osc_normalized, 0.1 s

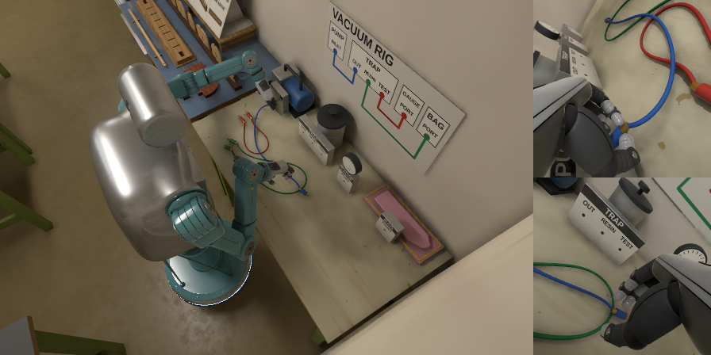R 396 -126 103, 7 0 -100, 100 0 7, 34, tips 15 23 124, 21 71 125, 4 71 125. L 572 247 35, 19 0 -98, -1 100 0, 5, tips 18 -32 107, 18 -59 108, 6 -44 67. Base. Camera 114 -662 1179, 20 46 -87, 87 -50 -6

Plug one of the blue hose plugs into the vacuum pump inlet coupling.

[0.000, 0.000, 0.000, 0.000, 0.000, 0.000, 0.30, 0.000, 0.000, 0.000, 0.000, 0.000, 0.000, 0.000, 0.000, 0.000, 0.003, 0.000, 0.000, 0.000, 0.000, 0.000, 0.96, 0.000, 0.000, 0.000, 0.000, 0.000, 0.000, 0.000, 0.000, 0.000, 0.000, 0.000, 0.000]
